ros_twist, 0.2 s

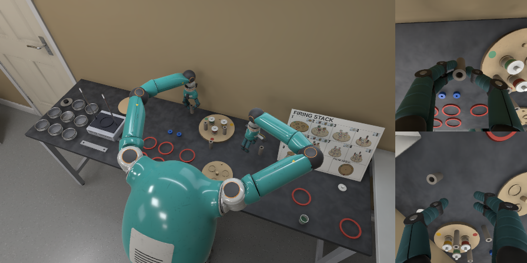R 470 -222 112, -1 0 -100, -92 39 1, 48, tips 0 -33 146, 12 31 147, -12 32 147. L 642 184 102, 0 0 -100, -9 -100 0, 13, tips 0 15 145, 12 -15 147, -12 -15 147. Base. Camera -323 -292 1200, 57 26 -78, 37 -93 -5

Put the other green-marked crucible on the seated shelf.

right_twist: {linear: {x: -0.126, y: -0.204, z: -0.004}, angular: {x: 0.02, y: -0.04, z: -0.05}}
right_gripper: {position: 0.048}
right_thumb: {thumb_x: 0.000, thumb_y: 0.000, thumb_z: 0.000}
right_index: {index_x: 0.000, index_y: 0.000, index_z: 0.000}
right_middle: {middle_x: 0.000, middle_y: 0.000, middle_z: 0.000}
left_twist: {linear: {x: 0.007, y: 0.038, z: 0.019}, angular: {x: 0.00, y: -0.01, z: -0.70}}
left_gripper: {position: 0.000}
left_thumb: {thumb_x: 0.000, thumb_y: 0.000, thumb_z: 0.000}
left_index: {index_x: 0.000, index_y: 0.000, index_z: 0.000}
left_middle: {middle_x: 0.000, middle_y: 0.000, middle_z: 0.000}
cmd_vel: {linear: {x: 0.000, y: 0.000}, angular: {z: 0.00}}
